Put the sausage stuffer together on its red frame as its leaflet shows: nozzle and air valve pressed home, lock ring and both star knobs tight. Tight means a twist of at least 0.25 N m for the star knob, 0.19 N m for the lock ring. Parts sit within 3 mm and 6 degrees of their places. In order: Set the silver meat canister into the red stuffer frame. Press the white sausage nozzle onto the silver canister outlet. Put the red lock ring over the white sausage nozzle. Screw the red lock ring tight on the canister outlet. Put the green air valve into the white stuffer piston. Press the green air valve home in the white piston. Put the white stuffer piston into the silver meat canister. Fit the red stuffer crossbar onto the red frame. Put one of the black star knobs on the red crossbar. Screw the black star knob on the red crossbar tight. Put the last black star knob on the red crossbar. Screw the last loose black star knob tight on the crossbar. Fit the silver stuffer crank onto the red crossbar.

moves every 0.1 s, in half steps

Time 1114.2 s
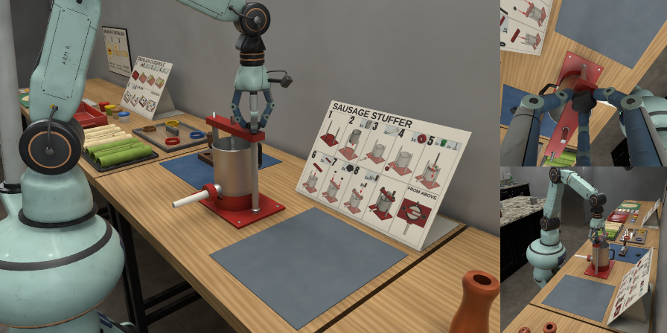C523 R499577492500600500415500447036t500474647i522513647m478513646e420485468

Rt500494500i505503500m494503500
Rt500494500i506503500
Ri504502500
Rt500499500i502501500
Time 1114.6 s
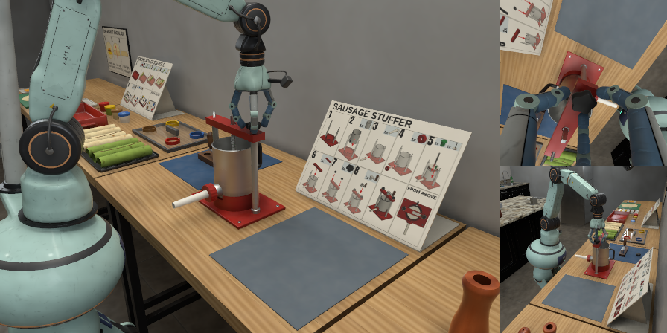C523 R499577492500600500415500447048t500468646i527516646m472516646e420485468

R502500501500494500500
R502498501500480500500
R500498500500456500500
R500500500500424500500
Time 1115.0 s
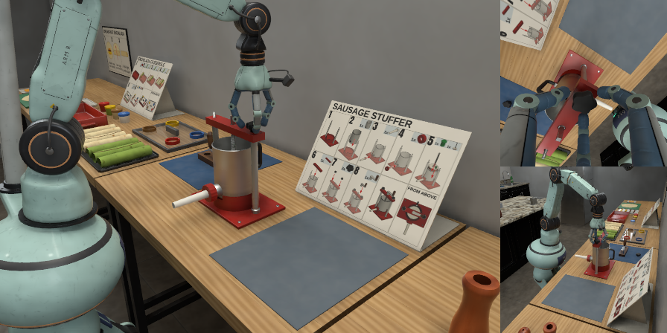C523 R499576492500600500426500433049t500468646i528516646m472516646e420485468

R500500500500404500500
R500500500500396500500
R498500499500394500500
R498502499500396500500
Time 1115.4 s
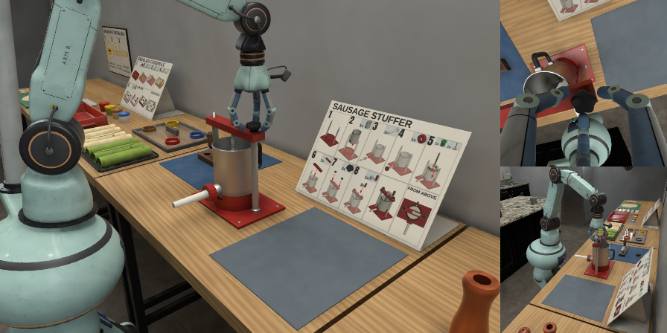C523 R499576492500600500482500402049t500468646i528516646m472516646e420485468

R500500500500396500500
R502500501500396500500
R500500500500394500500
R500500500502396501500
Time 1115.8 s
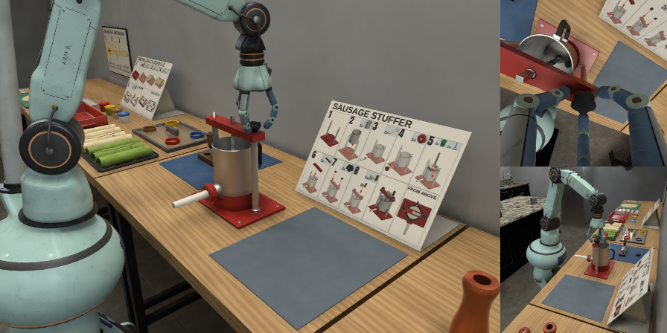C523 R499577492500600500565500424049t500468646i528516646m472516646e420485468

R501498498502396501500
R501500498500396500500
R500500500500396500500
R500500500500396500500
